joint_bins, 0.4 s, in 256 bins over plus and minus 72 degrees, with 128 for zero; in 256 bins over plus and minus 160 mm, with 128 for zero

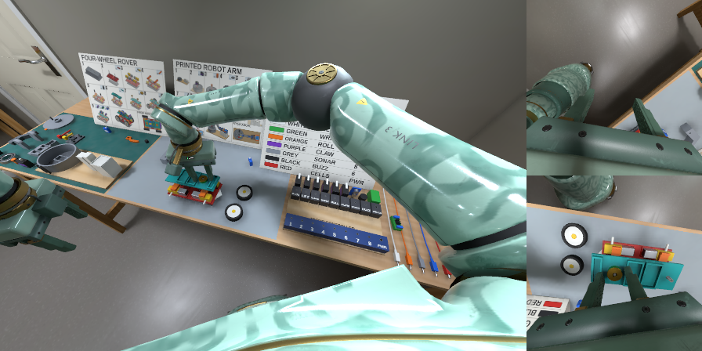R joints 100 -9 -110 62 -102 88 -130, 495 83 114, 1 0 -100, 13 99 1, 36. L joints 81 78 -79 121 -129 107 101, 383 366 144, 0 0 -100, 100 4 0, 69. Torso joints 354. Base. Camera 134 -18 534, 60 -15 -78, -24 -97 0

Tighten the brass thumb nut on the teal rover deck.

127 128 129 127 126 129 76 38 128 128 128 128 128 128 128 160 128 128 128 128
